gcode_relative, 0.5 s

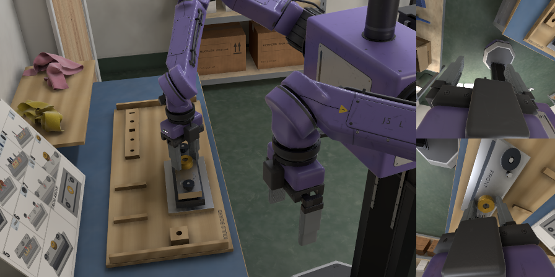R 452 -159 90, 0 0 -100, 93 37 0, 46. L 401 286 269, 0 0 -100, 0 -100 0, 94. Base. Camera 707 806 837, -26 -78 -57, -94 35 -5

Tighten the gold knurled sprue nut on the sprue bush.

T1 G91 G1 X-0.1 Y0.2 Z-0.3 A-0.1 B0.1 C57.2 S46.3
